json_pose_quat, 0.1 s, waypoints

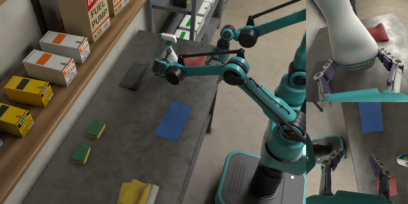R 455 -85 157, 13 32 -94, 93 -37 0, 81. L 725 -171 111, 5 -81 -58, -100 -7 0, 102. Camera 274 1207 1399, 25 -61 -75, -94 -35 -2
{"right": {"position": [0.455, -0.085, 0.157], "rotation": [0.099, -0.816, -0.550, -0.145], "gripper": 0.081}, "left": {"position": [0.725, -0.171, 0.111], "rotation": [0.314, 0.649, -0.607, 0.334], "gripper": 0.102}}

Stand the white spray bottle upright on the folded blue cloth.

{"right": {"position": [0.455, -0.084, 0.157], "rotation": [0.098, -0.817, -0.549, -0.146]}, "left": {"position": [0.714, -0.144, 0.133], "rotation": [0.302, 0.668, -0.583, 0.350], "gripper": 0.093}}
